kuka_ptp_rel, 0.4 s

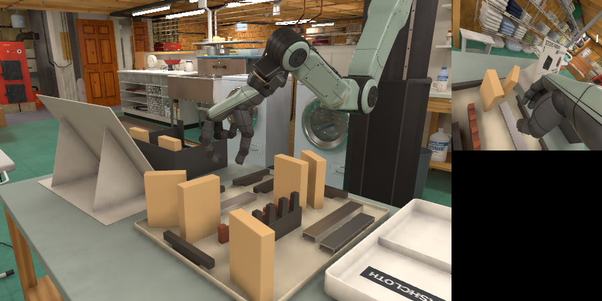R joints 19 28 89 -31 -95 48, 644 -292 148, 0 -1 -100, 24 -97 1, 35, tips 19 29 149, 31 83 150, 8 83 150, -14 49 80. Torso joints 738. Base. Camera 1277 38 370, -85 -45 -28, -46 89 -2

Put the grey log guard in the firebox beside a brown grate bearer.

PTP_REL {A1 -11.39, A2 9.23, A3 -18.76, A4 -6.72, A5 -9.04, A6 29.51}
GRIP(34.8)
